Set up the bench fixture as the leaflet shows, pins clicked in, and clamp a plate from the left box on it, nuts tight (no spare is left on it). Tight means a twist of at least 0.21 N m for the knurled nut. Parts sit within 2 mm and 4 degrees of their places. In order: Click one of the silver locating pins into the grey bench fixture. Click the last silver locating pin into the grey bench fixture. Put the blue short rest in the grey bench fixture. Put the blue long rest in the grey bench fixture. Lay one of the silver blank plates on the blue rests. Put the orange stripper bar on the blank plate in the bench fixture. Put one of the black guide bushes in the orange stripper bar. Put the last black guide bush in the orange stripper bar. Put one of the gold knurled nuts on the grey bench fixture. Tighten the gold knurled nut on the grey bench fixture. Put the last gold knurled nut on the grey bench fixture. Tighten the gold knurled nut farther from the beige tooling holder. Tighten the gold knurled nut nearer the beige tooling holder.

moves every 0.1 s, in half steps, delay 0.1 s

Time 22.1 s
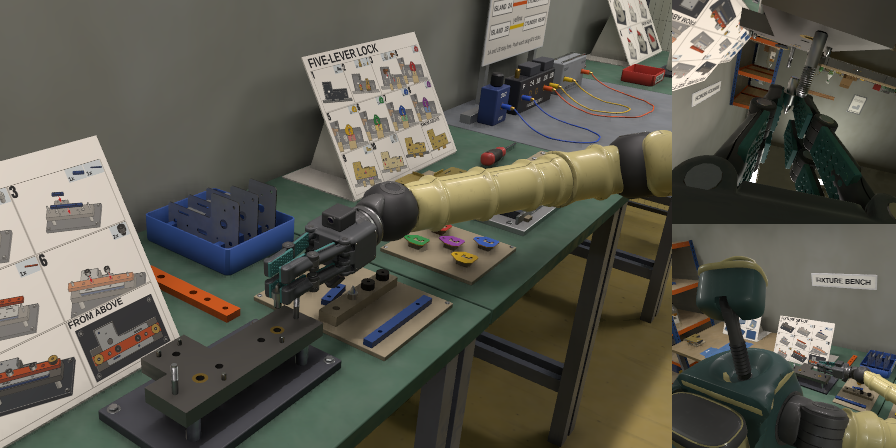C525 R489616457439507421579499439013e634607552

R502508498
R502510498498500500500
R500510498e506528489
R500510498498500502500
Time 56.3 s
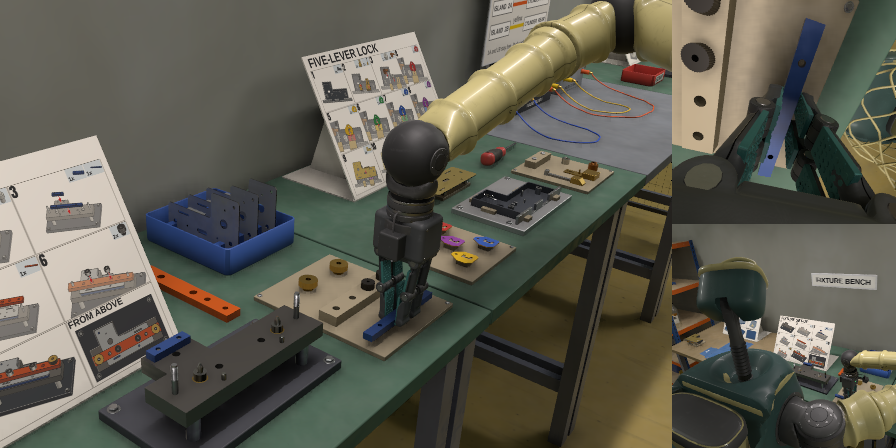C525 R529638484500600500579500438015e617546558

R456448441e435476478
R444454431e419478471
R439462426
R435468429
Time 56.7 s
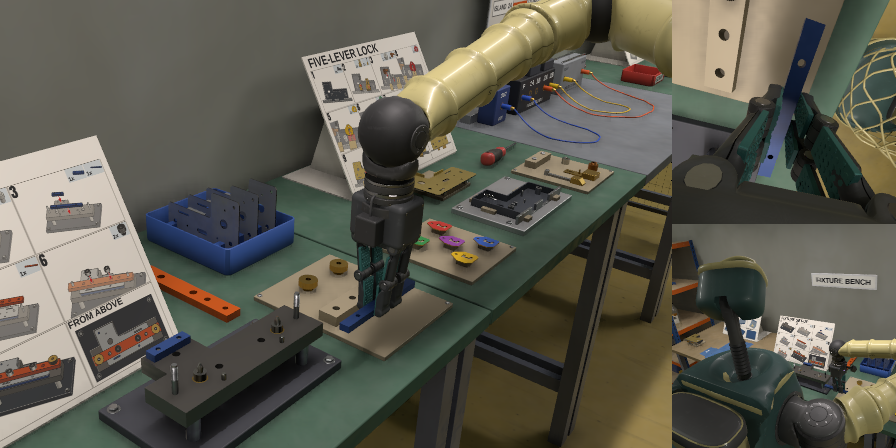C525 R518628470501600501579500438015e600541552

R433472429
R431474428e413488450
R429478430e417496449
R428482432500498500500e421498448
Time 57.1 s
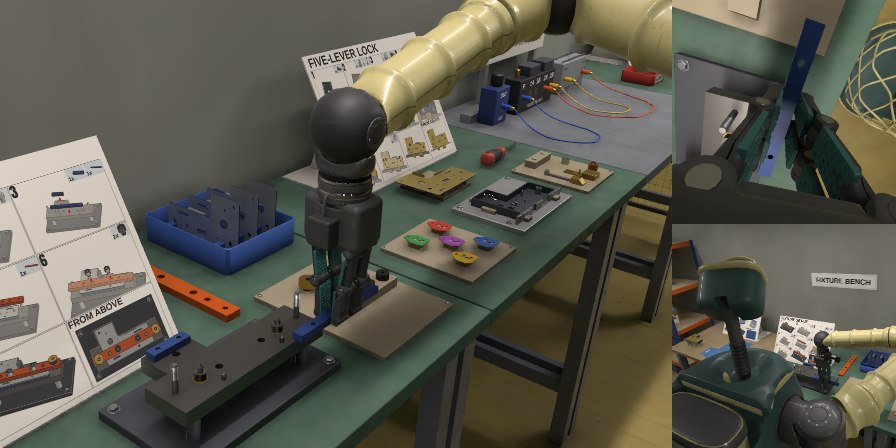C525 R503623455501600500579500438015e581538541

R424486435e422496444
R424492435e423500439
R432500444e434506445
R445508458e451512458
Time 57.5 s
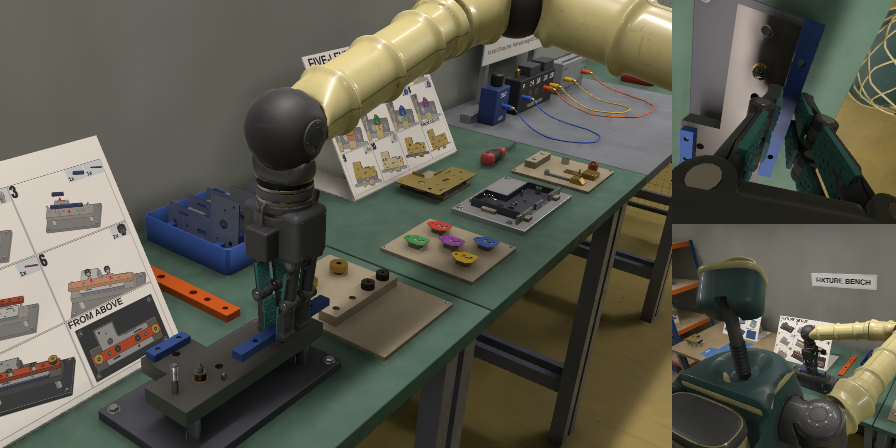C525 R486621441502600501579499439015e564538528

R467514478
R486516492
R496512499
hold
